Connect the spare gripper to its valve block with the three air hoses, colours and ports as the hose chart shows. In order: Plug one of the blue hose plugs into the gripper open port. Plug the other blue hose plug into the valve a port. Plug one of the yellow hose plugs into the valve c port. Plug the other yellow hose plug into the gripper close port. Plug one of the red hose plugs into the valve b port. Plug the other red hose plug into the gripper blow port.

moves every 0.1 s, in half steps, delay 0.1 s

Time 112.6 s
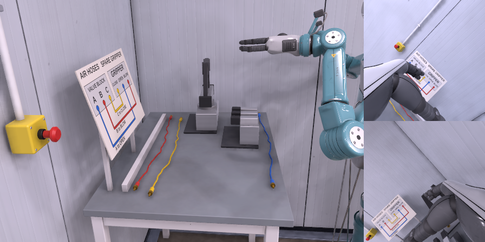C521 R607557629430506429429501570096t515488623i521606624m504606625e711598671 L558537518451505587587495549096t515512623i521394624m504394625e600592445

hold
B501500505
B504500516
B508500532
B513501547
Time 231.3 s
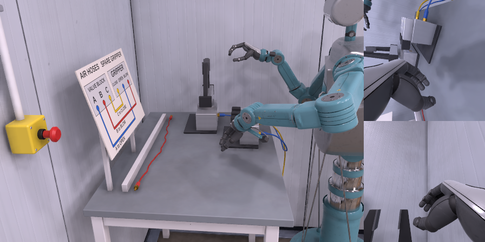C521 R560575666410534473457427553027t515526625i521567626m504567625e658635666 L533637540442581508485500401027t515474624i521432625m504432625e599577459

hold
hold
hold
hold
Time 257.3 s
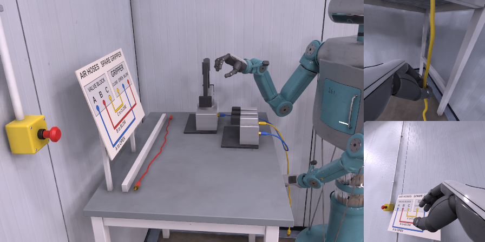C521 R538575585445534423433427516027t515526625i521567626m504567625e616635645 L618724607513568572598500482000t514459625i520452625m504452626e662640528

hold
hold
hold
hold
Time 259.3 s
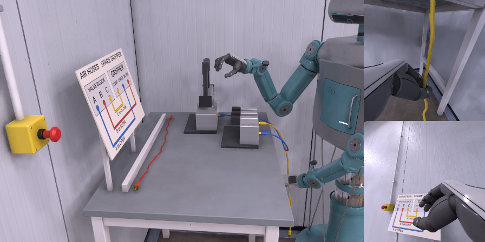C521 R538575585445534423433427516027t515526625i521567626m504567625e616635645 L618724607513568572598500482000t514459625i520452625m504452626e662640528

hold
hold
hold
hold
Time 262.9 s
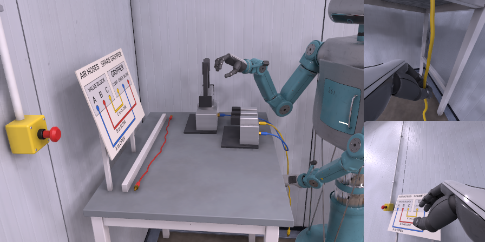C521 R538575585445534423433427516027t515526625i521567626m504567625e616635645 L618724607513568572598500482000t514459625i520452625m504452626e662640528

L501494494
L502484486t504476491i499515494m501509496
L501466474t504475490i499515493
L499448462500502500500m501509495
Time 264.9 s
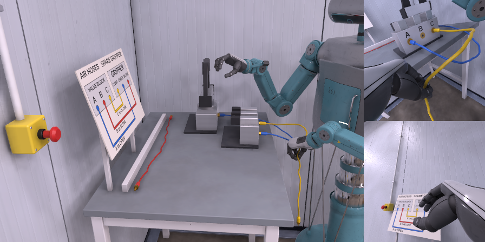C521 R538575585445534423433427516027t515526625i521567626m504567625e616635645 L611662560514592536588506452000t514458625i522453624m506452626e675631477

L483438476465528520500
L483438478465528520500
L480434483467526520500
L477428491471526524500
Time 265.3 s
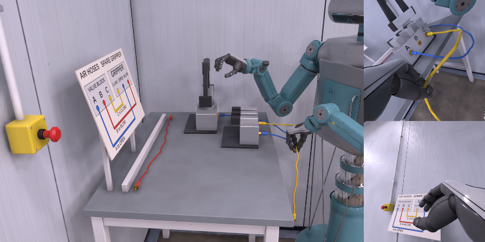C521 R538575585445534423433427516027t515526625i521567626m504567625e616635645 L607649554504599510576503435000t514458625i522453625m506452626e662624474

L473420503474526529500
L472414513476528531500
L469410520480528534500
L469406524482526534500
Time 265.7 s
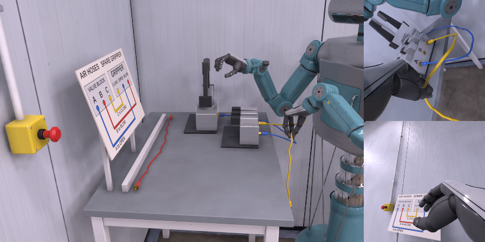C521 R538575585445534423433427516027t515526625i521567626m504567625e616635645 L601632554483598493561504421000t514458625i522453625m506452626e648616476

L467406524481526536500
L467404524481528536500
L467406524483528536500
L467406524483526536500
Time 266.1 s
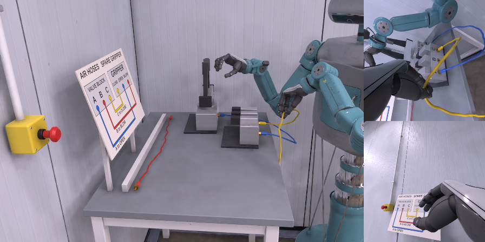C521 R538575585445534423433427516027t515526625i521567626m504567625e616635645 L593612559457589486543507410000t514458625i522453625m506452626e635605480

L467408524483526536500
L467410524483526534500
L471422518484524530500
L476436515487518526500
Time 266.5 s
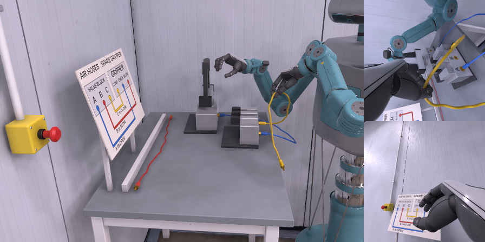C521 R538575585445534423433427516027t515526625i521567626m504567625e616635645 L586593564434574486524503403000t514458625i522453625m506452626e626592483

L485456510491514519500
L489472507496508512500
L494486501
hold
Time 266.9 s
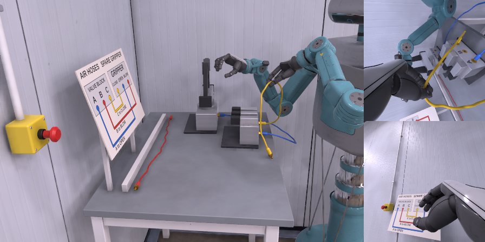C521 R538575585445534423433427516027t515526625i521567626m504567625e616635645 L582584566424564488516500401000t514458625i522453625m506452626e624585485

L500500500500500500500
hold
hold
hold
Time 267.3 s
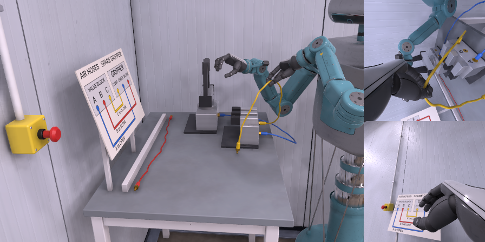C521 R538575585445534423433427516027t515526625i521567626m504567625e616635645 L582584566424564488516500401000t514458625i522453625m506452626e623585485

hold
hold
hold
hold
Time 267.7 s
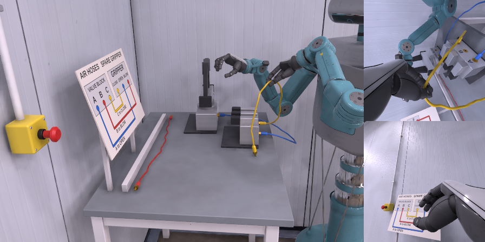C521 R538575585445534423433427516027t515526625i521567626m504567625e616635645 L582584566424564488516500401000t514458625i522453625m506452626e623585485

hold
hold
hold
L504500499499502496500
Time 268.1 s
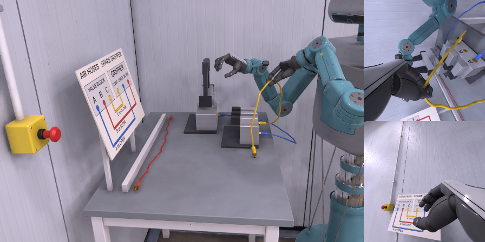C521 R538575585445534423433427516027t515526625i521567626m504567625e616635645 L582584566424564488516500401000t514458625i522453625m506452626e623585485

L511500495499506492500
L517500492500510484500
L526502489501512478500
L534502486500516470500
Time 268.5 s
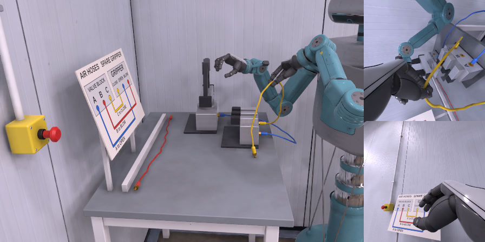C521 R538575585445534423433427516027t515526625i521567626m504567625e616635645 L585585565429570492511499401000t514458625i522453625m506452626e624584484

L541502483499520462500
L545502482499524458500
L545504482499524458500
L543508481499522460500
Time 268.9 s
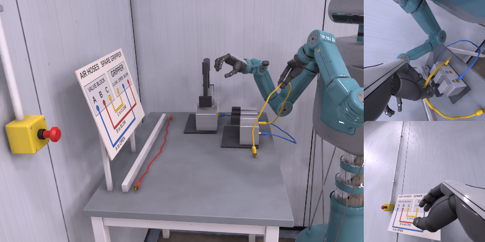C521 R538575585445534423433427516027t515526625i521567626m504567625e616635645 L594586562449586500496498400000t514458625i522453625m506452626e625583481

L541512481499520464500
L535524480498516467500
L529534480497512473500
L523546481497508479500
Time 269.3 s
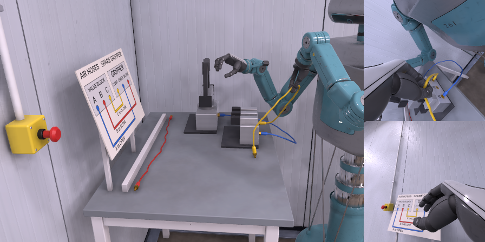C521 R538575585445534423433427516027t515526625i521567626m504567625e616635645 L603590558472596504483500402000t514458625i522452625m506452626e627585479

L519556480498506486500
L515560480498504488500
L512560481497504490500
L510554483499504492500
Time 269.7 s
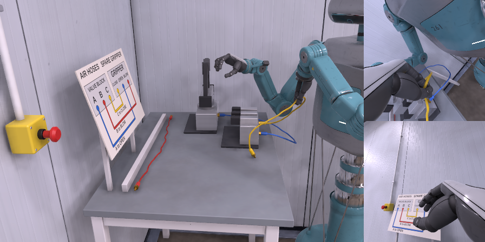C521 R538575585445534423433427516027t515526625i521567626m504567625e616635645 L607602554482598504479500402000t514458625i522452625m506452626e631592476

L510544487499502494500
L507528491
L504518497498500498500
L500508498
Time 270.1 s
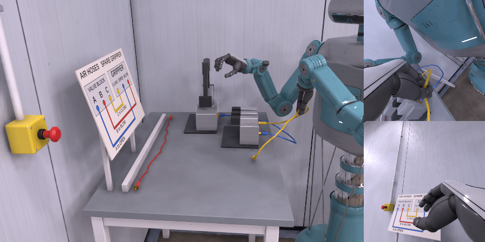C521 R538575585445534423433427516027t515526625i521567626m504567625e616635645 L609610552486599503478500403000t514458625i522452625m506452626e635598474

L500504498500502498500
hold
L500500500500500500500
hold
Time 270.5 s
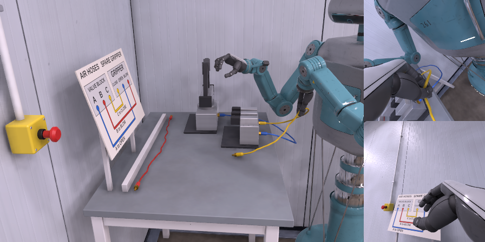C521 R538575585445534423433427516027t515526625i521567626m504567625e616635645 L609611551487599503477500403000t514458625i522452625m506452626e636598474

hold
hold
hold
hold
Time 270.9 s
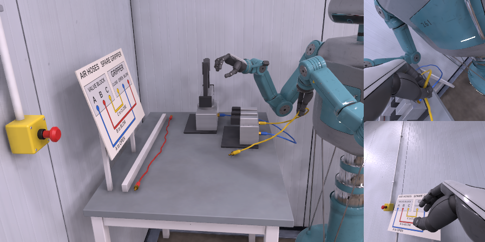C521 R538575585445534423433427516027t515526625i521567626m504567625e616635645 L609611551487599503477500403000t514458625i522452625m506452626e636598474

R501504496504498501500 L502506498
R501512492508494503500 L504514499502500502500
R502522484516490504500 L504526499501500506500
R503534476524486505500 L506536497503500510500
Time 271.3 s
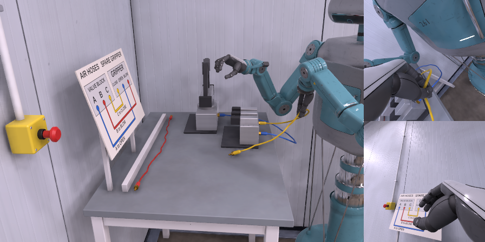C521 R538576584447536423434426511027t515526625i521567626m504567625e616634646 L609613551485599504477500403000t514458625i522452625m506452626e637599473

R504544468531480508500 L510550497504500515500
R505552462535476509500 L511560495504500517500
R505558460539474509500 L513564496504500519500
R505558460541474509500 L513564496504500517500
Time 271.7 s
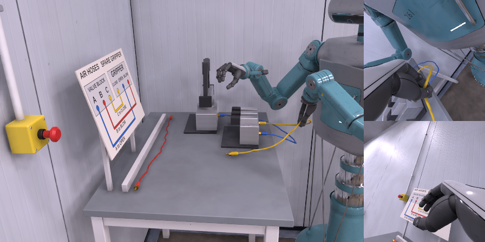C521 R540587577455551426438423485027t515526625i521567626m504567625e613630657 L611623551475597506477500403000t514458625i522452625m506452626e644606470

R507558461541474511500 L510556497504500515500
R507558459539474511500 L508546497502500512500
R505560458539474509500 L506530499501502510500
R505558458539474509500 L502518498501502506500
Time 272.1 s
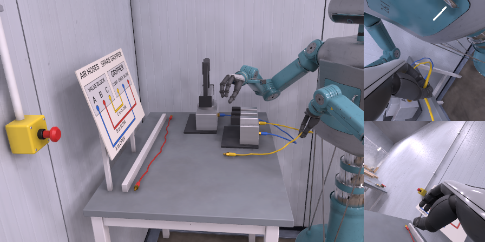C521 R541600569463567436450428452027t515526625i521567626m504567625e606621665 L612634550465593508477500403000t514458625i522452625m506452626e654612467

R505558458541472509500
R507560459541472509500 L500504498
R507562463539474509500
R508566469539474509500
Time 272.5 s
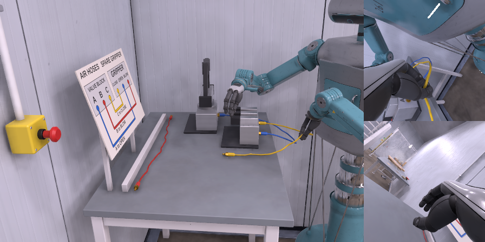C521 R543613561469582451467443425027t515526625i521567626m504567625e597612663 L612636550464593509477500403000t514458625i522452625m506452626e657613467

R507570479539476509500
R506574489537476509500
R502572498533478508500
R502562502527482508500
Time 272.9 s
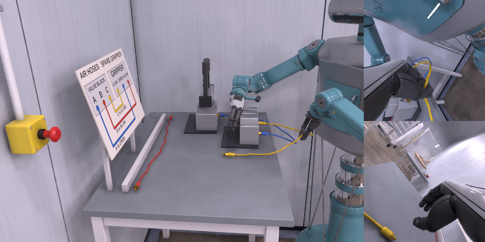C521 R544628558470591470485464408027t515526625i521567626m504567625e592609658 L612636550464593509477500403000t514458625i522452625m506452626e657613467

R501542504518488504500
R501526504512494504500
R500512502
R500504500502498500500
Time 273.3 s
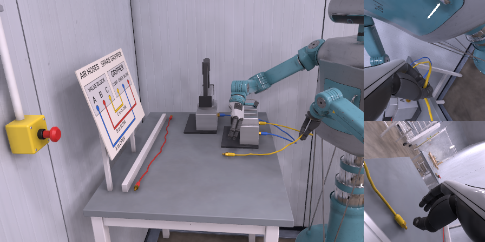C521 R544636559469593478493475403027t515526625i521567626m504567625e591608655 L612636550464593509477500403000t514458625i522452625m506452626e657613467

hold
hold
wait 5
R498506500504502497500
R497514496509504489500
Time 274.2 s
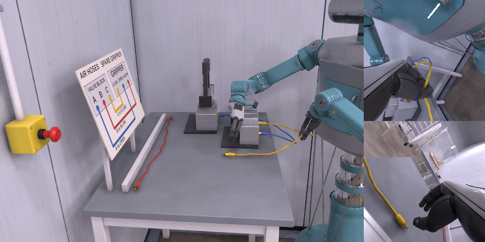C521 R544636559469593479494475403027t515526625i521567626m504567625e591608655 L612636550464593509477500403000t514458625i522452625m506452626e657613467

R493528491517506480500
R490540487523508475500 L500500500
R488548484526508471500
R490550487526508473500
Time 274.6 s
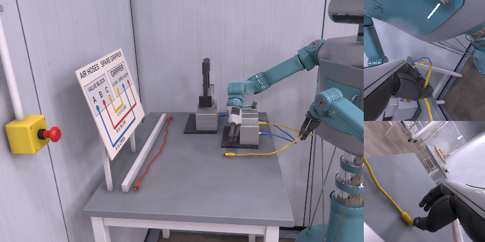C521 R543642558480598490487487402027t515526625i521567626m504567625e588607648 L612636550464593509477500403000t514458625i522452625m506452626e657613467

R493546491518506482500
R499540496509502489500t500502500i500499500
R500528498i500498500m500498500
R500518500t500504500i500496500m500497500
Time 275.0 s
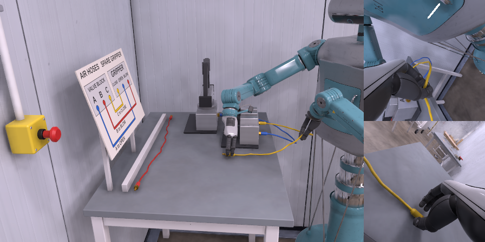C521 R542652556495600504483503401026t515526625i521567626m504567625e586606638 L612636550464593509477500403000t514458625i522452625m506452626e657613467

Rt500506500i500494500m500495500
R500504500t500506500i500494500m500495500
R500502500502502500500t500505500i500494500m500495500
Rt500505500i500493500m500495500
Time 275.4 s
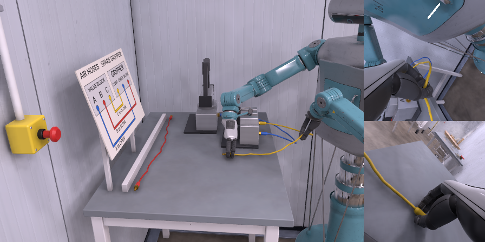C521 R542654556495600504483503401016t515532625i521562626m504563625e587606637 L613636550464593509477500403000t514458625i522452625m506452626e657613467

Rt500501500i500495500m500497500
Rt501507498i500495498m500498499
Rt501514495i499492496m500497498
Rt502519493i499490495m500496497
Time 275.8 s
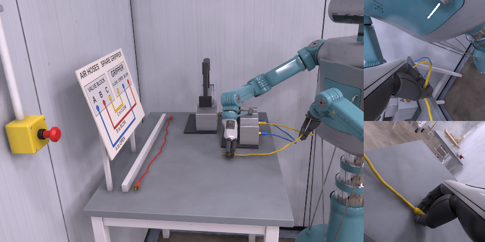C521 R542654556495600504482503402012t515532625i521558626m504560626e587606637 L613636550464593509477500403000t514458625i522452625m506452626e657613467

Rt502517494
Rt502517494i500489496m500494498
hold
hold
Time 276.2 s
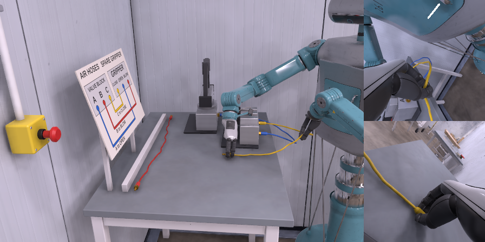C521 R542654556495600505482504402010t515535624i521559625m504560625e587606637 L613636550464593509477500403000t514458625i522452625m506452626e657613467

Lt503479492i498511495m499507496
Lt502494497i499498500m499496499
Lt501512499i499485501m499487500
Lt501518500i499479501m500483500
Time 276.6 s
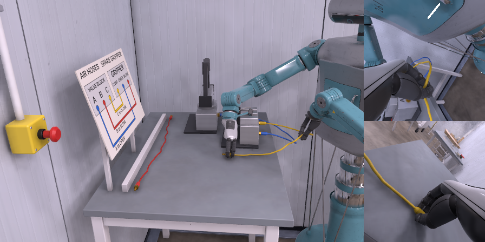C521 R542654556495600505482504402010t515535624i522559625m504560625e587606637 L612636550464593509477500403000t514457625i523450625m505449625e657613467

Lt501522500i499480500m500486500
Lt500512500i499489500m500489500
Lt500504500
hold
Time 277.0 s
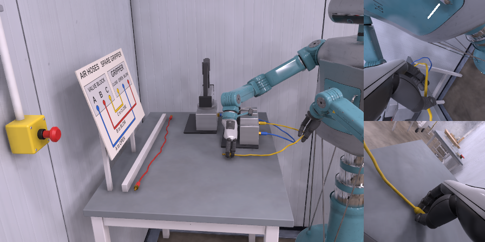C521 R542654556495600505482504402010t515535624i522559625m504560625e587606637 L613636550464593509477500403030t515477624i521430625m504432625e657613467

Lt500499500m500499500
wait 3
R500498500
R500492500
R504478502500498502500 L498494498500498500500t500498500i500502500m500501500
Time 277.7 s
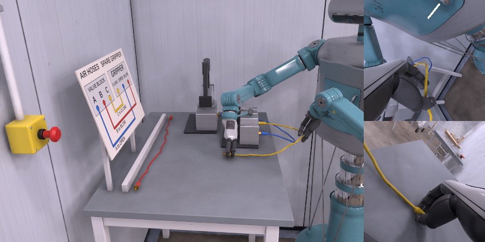C521 R542654556495600505482504402010t515535624i522559625m504560626e587606637 L612636550464593509477500403030t515476624i521430626m504430625e657613467

R509460505499498504500 L497486496t500493499i500505499m500503499
R519444510499496508500 L491472489501498504500t500498500i500502500m500501500
R530430516500494512500 L486454482501498506500t500494499i500504499m500503499
R542422520500490516500 L478436469501494506500t500502500i500499500m500501500
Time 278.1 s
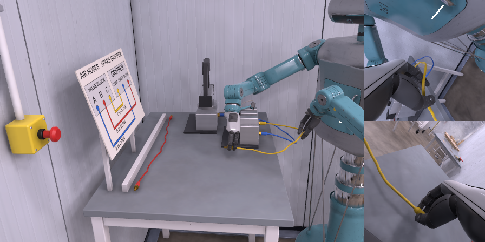C521 R545645558491599504484503401010t515535624i522559625m504560626e586604640 L611632548462592509478500402024t516472624i521433625m504432625e656612466

R550418523499488520500 L465426455501492508500
R553418525499488520500 L453426444501490510500t499504501
R553420525499486520500 L444430434500488512500t499503501
R550426523499488520500 L439436428502486514500t499503501
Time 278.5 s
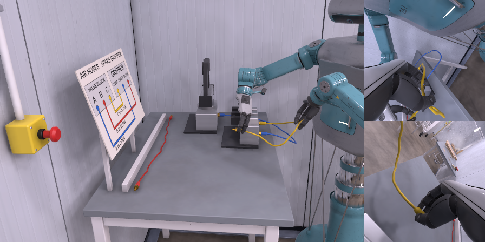C521 R554628563476597502492500400010t515535624i522559625m504560625e586600650 L603617539456589507484500401025t516473624i521432625m504433625e655604461

R542436520500490516500 L436440421502486516500
R532452514500492512500 L434444421502486516500t499501500
R521470511501494508500 L432444421500484514500t500499499
R511484506 L437448429500486514500
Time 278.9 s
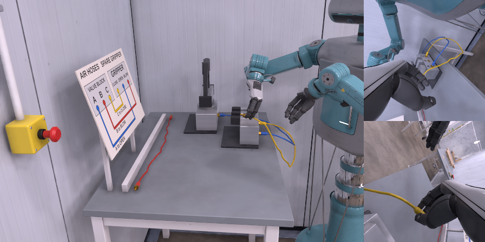C521 R562616566465594500499500400010t515535624i522559625m504560625e585596656 L589604523446584503494500400027t515475625i521432625m504433625e657597457

L445456439500488512500
L460468452501490510500
L474478468
L486488484499496504500
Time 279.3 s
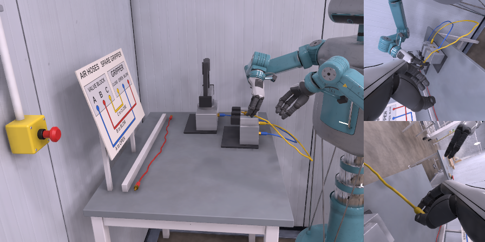C521 R563614567464593500499500400010t515535624i522559625m504560625e585595657 L579596511440580499502501400026t515474624i521432625m504433625e656593455

hold
hold
Rt501516495i498488496m501493497
hold
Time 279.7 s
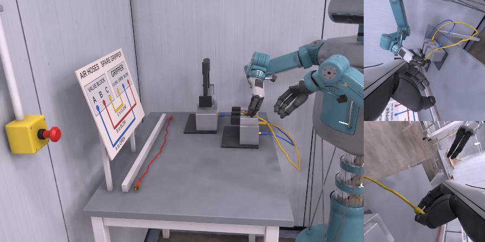C521 R563614567464593500500500400010t515535624i522559625m504560625e585595656 L578594509439579498503500400026t515474624i521432625m504433625e656592455

hold
hold
B502504497
L500500498 B506513490
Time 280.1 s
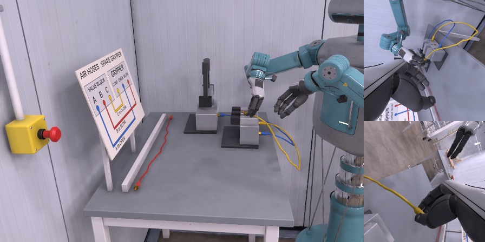C521 R563614567464593500499500400010t515534625i520558626m504559625e585595656 L578594510439579498503500400026t515474624i521432625m504433625e656593455

B511525482
Rt501517494i500489496m500495498 L499502494500500500500 B516536474
B521546467
B525552461
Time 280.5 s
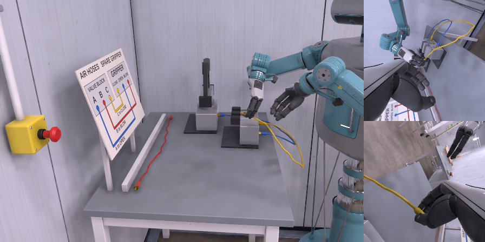C521 R561614561464593502493500400010t515534625i521558626m504559625e588595651 L572594503439579502497500400026t515474624i521432625m504433625e649592446

B527555459
R498500500 B526555459
B524552461
B522546466
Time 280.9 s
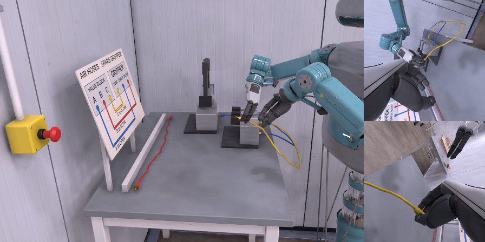C521 R554614550465593507481500402010t515534625i521558626m504559625e593595636 L558595491439579510484500401026t515474624i521432625m504433625e628592426

B518538472
B512527480
B507515488
hold
